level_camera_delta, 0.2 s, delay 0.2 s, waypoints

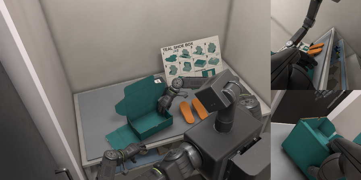R 80 1150 1051, -13 99 -9, -74 -16 -66, 3, tips 15 34 103, 20 51 106, 3 49 104, -10 47 102, -22 46 91. L -73 1089 716, 30 91 27, -70 41 -59, 66, tips 13 0 105, 18 -78 106, 4 -79 106, -11 -79 102, -24 -80 90. Base. Camera 1203, -6 67 74, 100 9 0

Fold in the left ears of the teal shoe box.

R505500509486497517497t502529483i496477489m501493497r500496498l501500500 L501501499499500500501t500500500i500500500m500500500r500500500l500500500 B500500500
